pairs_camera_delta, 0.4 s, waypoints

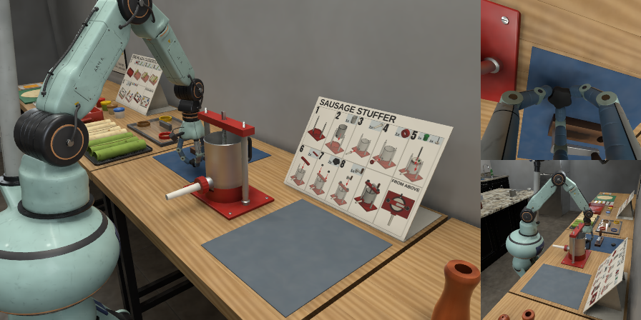R -159 1 1330, 3 92 40, -40 -36 84, 33, tips 0 -25 146, 21 12 146, -21 12 146. Base. Camera 566, -3 -92 -40

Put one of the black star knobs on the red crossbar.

position x=-3 y=-70 z=-34 rotation rx=-0.1 ry=-4.7 rz=-2.1 grip=-15 thumb thumb_x=+0 thumb_y=+13 thumb_z=-5 index index_x=-18 index_y=-10 index_z=-9 middle middle_x=+18 middle_y=-9 middle_z=-8 | base forward=+0 left=+0 turn_left=+0.0
